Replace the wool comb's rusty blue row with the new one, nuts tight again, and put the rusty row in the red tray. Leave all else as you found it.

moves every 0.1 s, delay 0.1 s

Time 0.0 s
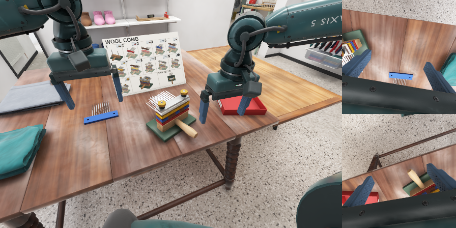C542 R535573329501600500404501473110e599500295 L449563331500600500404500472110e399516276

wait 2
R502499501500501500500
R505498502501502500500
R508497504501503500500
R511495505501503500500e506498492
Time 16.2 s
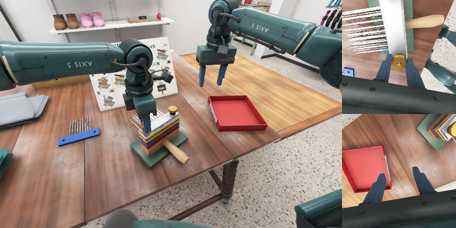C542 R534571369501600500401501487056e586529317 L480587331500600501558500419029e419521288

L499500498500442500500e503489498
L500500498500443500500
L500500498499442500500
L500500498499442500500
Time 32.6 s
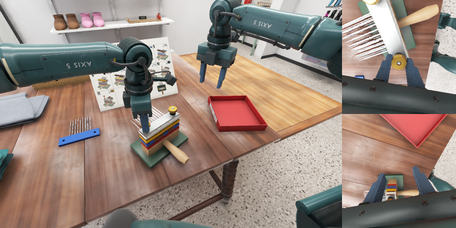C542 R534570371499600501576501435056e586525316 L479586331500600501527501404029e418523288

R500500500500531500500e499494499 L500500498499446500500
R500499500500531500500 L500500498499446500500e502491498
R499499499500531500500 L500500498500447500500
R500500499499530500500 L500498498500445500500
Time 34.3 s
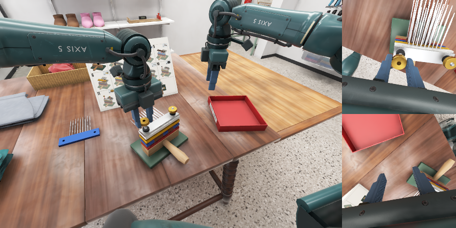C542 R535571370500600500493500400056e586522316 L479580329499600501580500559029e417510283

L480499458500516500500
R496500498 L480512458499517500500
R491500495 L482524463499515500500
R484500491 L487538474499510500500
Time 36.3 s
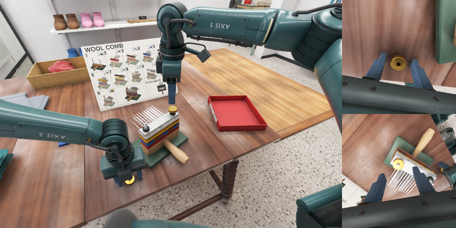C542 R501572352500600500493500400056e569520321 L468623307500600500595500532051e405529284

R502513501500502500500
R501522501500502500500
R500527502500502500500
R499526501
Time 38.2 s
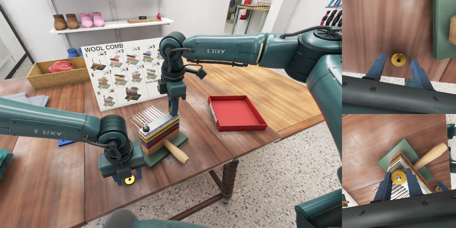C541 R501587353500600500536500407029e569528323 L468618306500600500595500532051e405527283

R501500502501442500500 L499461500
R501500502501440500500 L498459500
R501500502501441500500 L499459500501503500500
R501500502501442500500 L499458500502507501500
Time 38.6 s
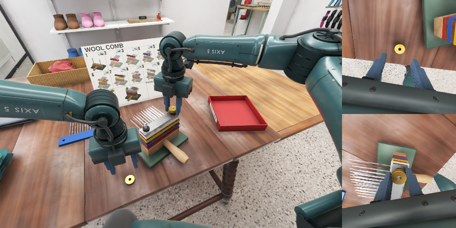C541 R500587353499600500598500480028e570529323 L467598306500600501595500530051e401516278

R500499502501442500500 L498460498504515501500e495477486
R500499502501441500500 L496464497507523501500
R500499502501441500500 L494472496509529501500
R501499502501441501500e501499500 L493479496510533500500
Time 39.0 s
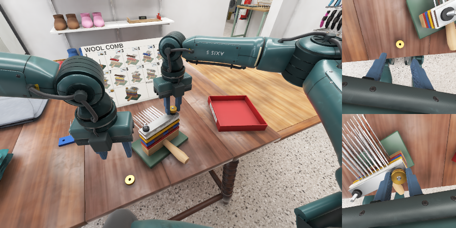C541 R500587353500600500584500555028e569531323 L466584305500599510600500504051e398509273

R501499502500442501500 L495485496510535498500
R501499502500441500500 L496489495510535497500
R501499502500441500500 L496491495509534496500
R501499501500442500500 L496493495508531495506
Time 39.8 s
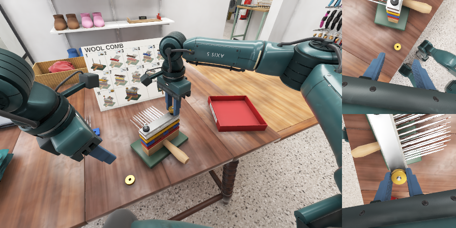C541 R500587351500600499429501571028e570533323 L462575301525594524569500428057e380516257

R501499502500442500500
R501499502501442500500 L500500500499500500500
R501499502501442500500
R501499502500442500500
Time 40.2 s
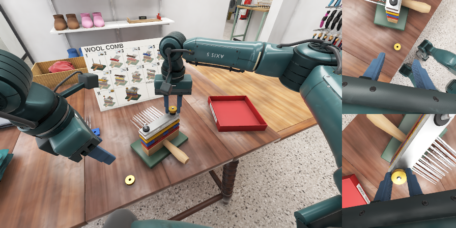C542 R501587352501600500402501479028e570534323 L462575301525594524569500427057e380516256

R501499502500441500500
R501499502501449500515e500499500
R500499502501491500510
R499499500500535500500
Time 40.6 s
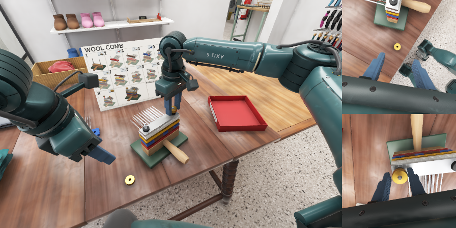C542 R501587352501600501434501425039e570534323 L462575301525594524569500427057e380516256

R499499499500554500500
R500500500500558501500
R501500500500558501500e503497499
R501500500500559500500
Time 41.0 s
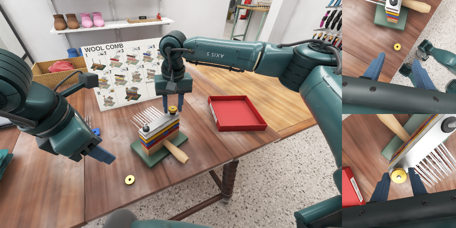C542 R501587352500600500400500496038e570534323 L462575301525594524569500427057e380516256

R500500500500558500500
R500501500500557500500
R500500500500558500500e501495499
R500500500500558501500
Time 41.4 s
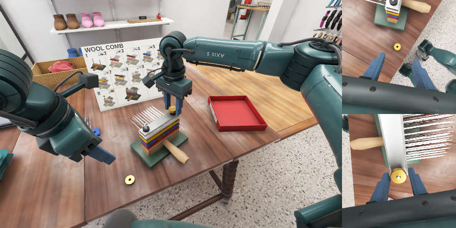C542 R501587352501600500434501575038e570533323 L462575301525594524569500427057e380516256

R500500500500558501500
R500501499500559500500 L500500501
R500500500500558500500
R500499500500558500500
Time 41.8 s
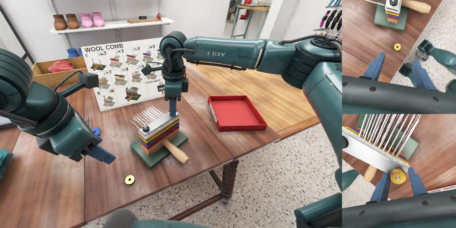C542 R500587352500600500517500599038e570532323 L462575301525594524569500428057e380516256

R500500500500558500500e500493499
R500500500500558500500
R499500500500558500500
R500500501500558500500
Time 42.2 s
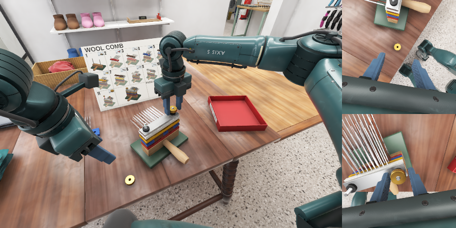C542 R500587353500600500592500539038e570530323 L462575301525594524569500427057e380516256

R501500501500558500500
R501500500500559501500
R500500500500559501500
R500500500500558500500
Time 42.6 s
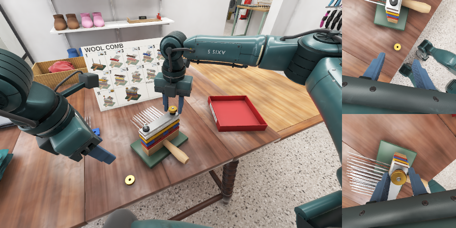C542 R501587353499600501588501453038e570529323 L462575301525594524569500427057e380516256

R500500500500557500500e499493499
R500500500500558500500
R500499499499558500500
R500499500500550500462
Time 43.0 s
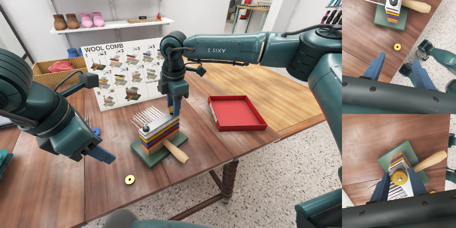C542 R501587353500600501530501405038e570527322 L462575301525594524569500427057e380516256

R499500500500508500500
R499500500500465500500
R500500502500446500500
R500500501500442500500
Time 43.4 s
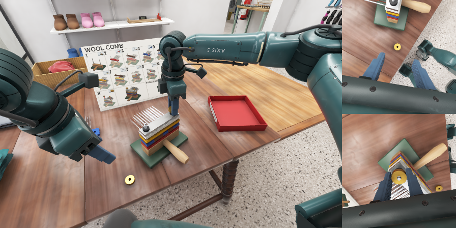C541 R501586353500600501546501411029e569528323 L462575301525594524569500427057e380516256

R500500501500440500500e501502500
R500500501500441500500
R500500501500441500500
R501500501500442500500
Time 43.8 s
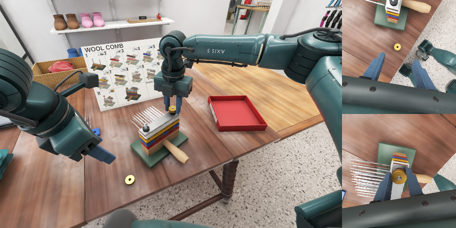C541 R500586353500600500595501470029e570529323 L462575301525594524569500427057e380516256

R501500501500442500500
R501500501500443500500
R501500501500441500500e501502500
R501500501500441500500
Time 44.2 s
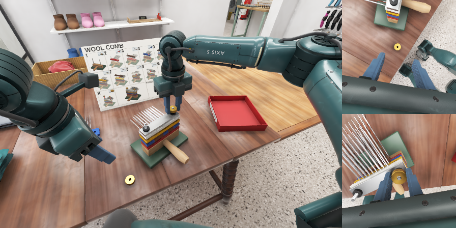C541 R500586353499600500584501555029e570531323 L462575301525594524569500427057e380516256

R501500501500442500500
R501500501500443500500
R501501502500441500500
R502501502500441500500e500499500
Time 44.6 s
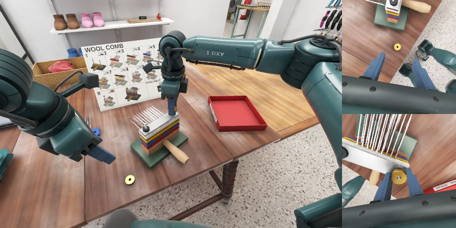C541 R500586352500600499510501599029e570532323 L462575301525594524569500427057e380516256

R502500502500442500500
R502500502500442500500
R501500502500442500500
R501500503501442500500
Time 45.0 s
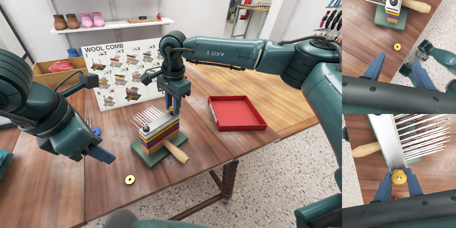C541 R500586351500600499422501562029e570533323 L462575301525594524569500427057e380516256

R501500503501442500500
R501500503501442500500
R501500503501441500500
R501501503501441500500
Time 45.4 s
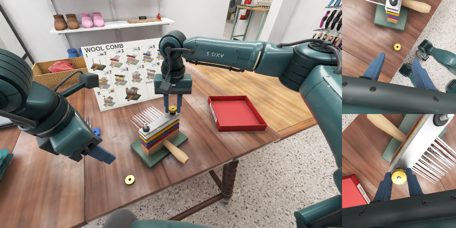C541 R501586352501600500403501478029e570534324 L462575301525594524569500427057e380516256

R501500503501442500500e500499500
R500500503500447500500
R500500502500467500500
R500500502501489501500
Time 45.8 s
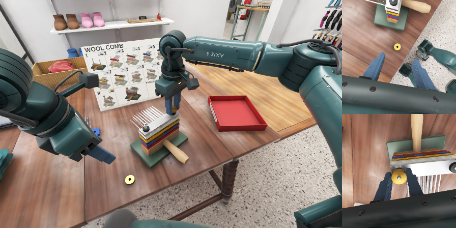C541 R501586352501600500442500419029e570534324 L462575301525594524569500427057e380516256

hold
hold
R500500502500525500515
R500500502500550500510
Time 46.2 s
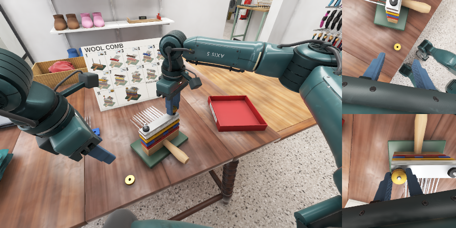C541 R501586352501600500432501427031e570534323 L462575301525594524569500427057e380516256

R500501502500559500500
R500501500500559500500e502496499
R500500499500558500500
R500499500500557500500
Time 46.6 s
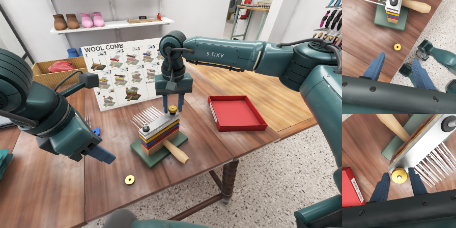C542 R501586352501600500400501507039e570533323 L462575301525594524569500428057e380517256

R500500500500558500500
R500500500500558500500
R500500500500558500500
R500500500500558500500e501495499
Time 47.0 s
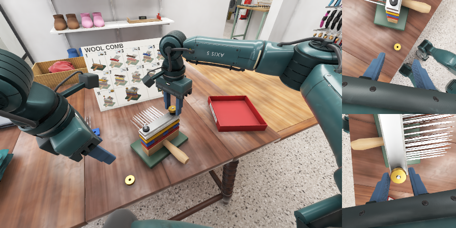C542 R500586352500600499442501582039e570533323 L462575301525594524569500427057e380517256

R500500500500558500500
R499500500501558500500
R500500500500558500500
R500500500500559500500
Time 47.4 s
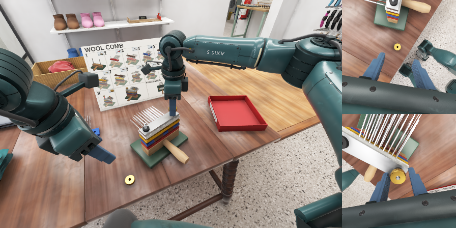C542 R500586352500600499527501596039e570531323 L462575301525594524569500427057e380516256

R500500500500558500500
R500499500500558500500e501495499
R500499500500558500500
R500500500500559500500
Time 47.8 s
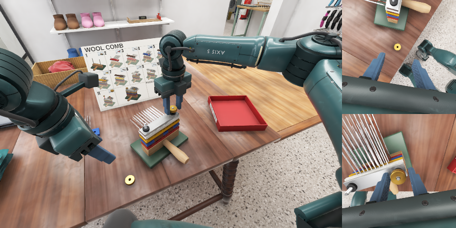C542 R500586353499600500592501540039e570530323 L462575301525594524569500427057e380516256

R500501500500558500500
R500500500500557500500
R500500500500559500500e500494499
R500500500500559500500
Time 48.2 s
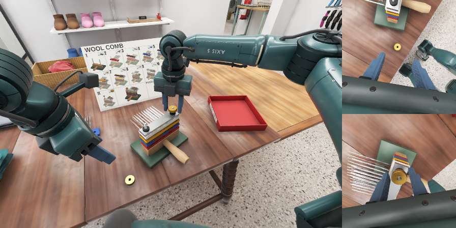C542 R501586353499600501588501453039e570528323 L462575301525594524569500427057e380516256

R500500500500557500500
R500500500500558500500
R500500500500559500500
R500500500500550500461
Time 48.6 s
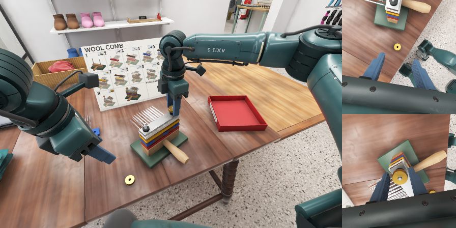C542 R501586353500600501519501402039e570527323 L462575301525594524569500427057e380516256

R500500500500509500500
R500499499500465500500
R501500501500445500500e501501500
R501500501500441500500
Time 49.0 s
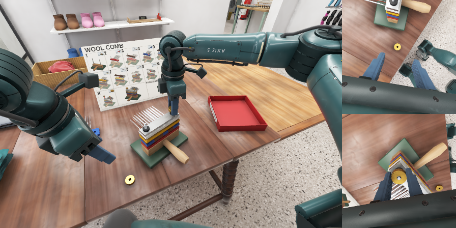C542 R501586353500600501546501411029e570527323 L462575301525594524569500427057e380516256

R501500502500441500500
R501500502500442500500
R501500502500442500500
R501500502501443500500
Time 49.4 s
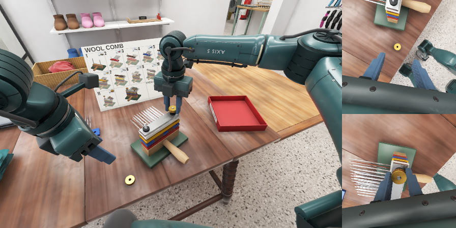C541 R500586353499600500598501481028e570530323 L462575301525594524569500427057e380517256

R501500502501442500500
R501500502501441500500e500500500
R501500501500442500500
R501500501500442500500 L500500500
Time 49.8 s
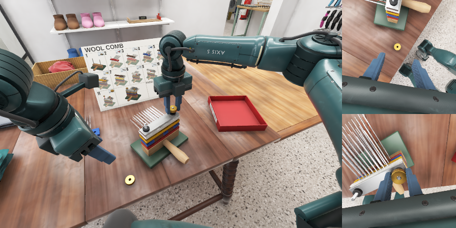C541 R500586353499600500583501555028e570530323 L462575301525594524569500427057e380516256

R501500501501442500500
R501500502501442500500
R501500502500442500500
R501500502500441500500
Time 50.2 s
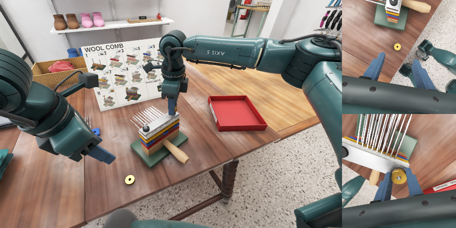C541 R500586352500600499499501600028e570532323 L462575301525594524569500427057e380516256

R501500502501442500500e501501500
R501500502501443500500
R501500502500441500500
R501500502500442500500
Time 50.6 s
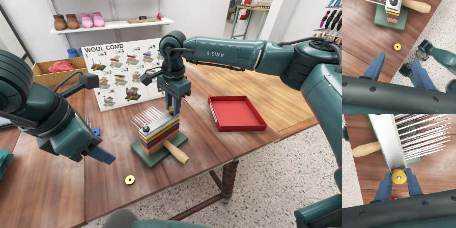C541 R500586351500600499429501571028e570533323 L462575301525594524569500428057e380517256

R501500502501441500500
R501500502501442500500e500499500
R501500502500442500500
R501500502500443500500
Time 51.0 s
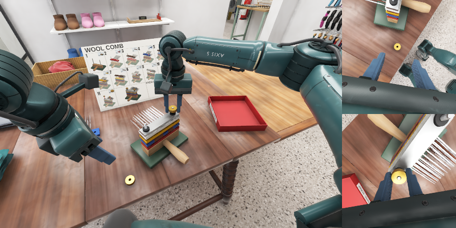C541 R501586352501600500402501478028e570534323 L462575301525594524569500427057e380517256

R501500502500442500500
R501500502500450500515
R501500502500491500510
R500500502500536500500
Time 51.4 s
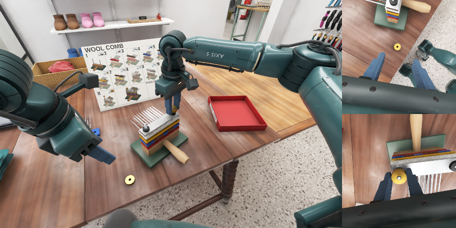C542 R501586352501600500430501429038e570535323 L462575301525594524569500427057e380517256

R499500500500555501500e502496499
R500500499500557500500
R500500500500558500500
R500501500500558500500
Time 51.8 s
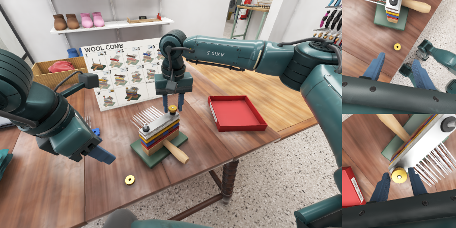C542 R501586352501600500400501496038e570533323 L462575301525594524569500427057e380516256

R500501500500558500500
R500500500500558500500
R500500500500557500500e501494499
R500500500500558500500
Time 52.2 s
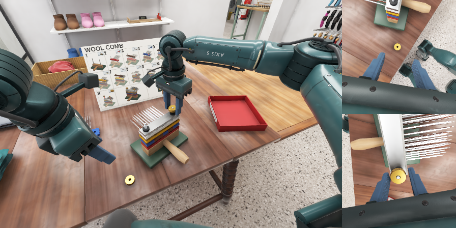C542 R500586352500600499443501582038e570532323 L462575301525594524569500427057e380516256

R499499500500558501500
R500500500500557500500
R500500500500558500500
R500500500500558500500
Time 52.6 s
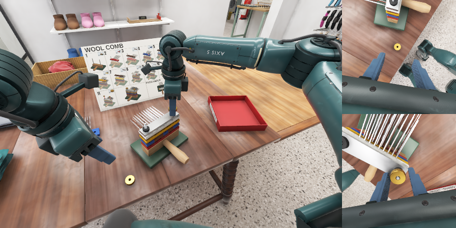C542 R500586352500600499516501599038e570532323 L462575301525594524569500427057e380516256

R500500500500558500500
R500500500500559500500
R500499500500559500500e500493499
R500499500500559500500
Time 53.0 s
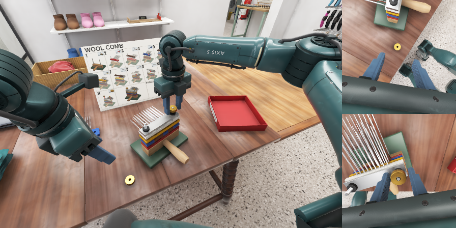C542 R500586353499600500592501539038e570530323 L462575301525594524569500427057e380516256

R500500500500558500500
R500501500500558500500
R500500500500558500500
R500499500500558500500
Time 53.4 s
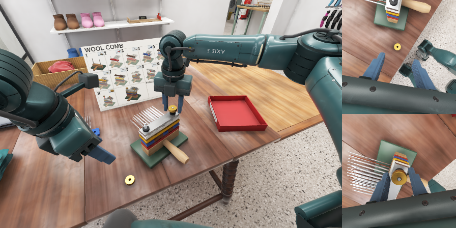C542 R500586353499600501593501464038e570529323 L462575301525594524569500427057e380516256

R500500500500559500500
R500500500500559500500e499493499
R500500499500558500500
R500500499500554500500
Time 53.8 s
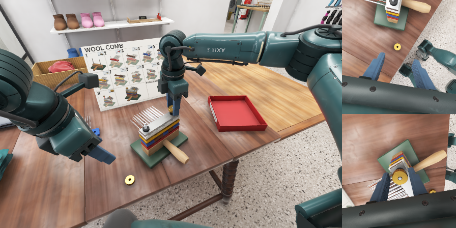C542 R501586353500600501520501402038e569526322 L462575301525594524569500427057e380516256

R500500500500534500500
hold
R500500500
hold
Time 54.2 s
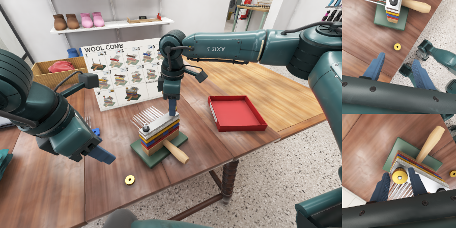C542 R501586353500600501490501401038e569526322 L462575301525594524569500427057e380516256

R500500500500496500462
R500500500500475500500
R500500500500453500500
R501500502500445500500
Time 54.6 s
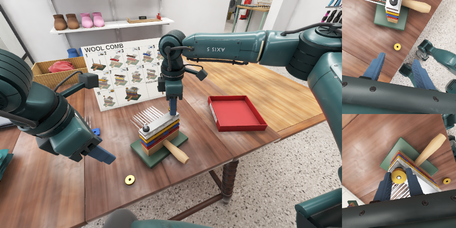C541 R501586353500600501527501404029e569527323 L462575301525594524569500427057e380517256

R501500502500443500500
R501500502500442500500
R501500502500442500500e500500500
R501500502500441500500
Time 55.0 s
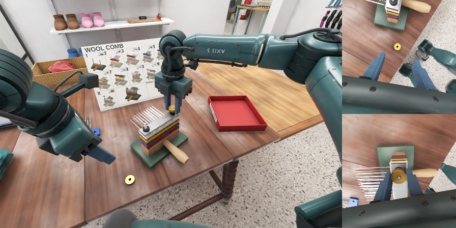C541 R500586353499600500586501449029e570529323 L462575301525594524569500427057e380517256

R501500502501442500500
R501500502501442500500
R501500502501442500500
R501500502501441500500
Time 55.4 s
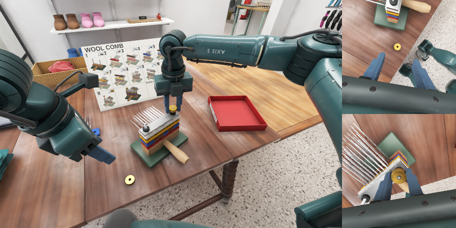C541 R500586352499600500594501535029e570530323 L462575301525594524569500427057e380516256

R500500502501442500500
R500500502501442500500
R500500502501442500500
R500500502500442500500e499498500
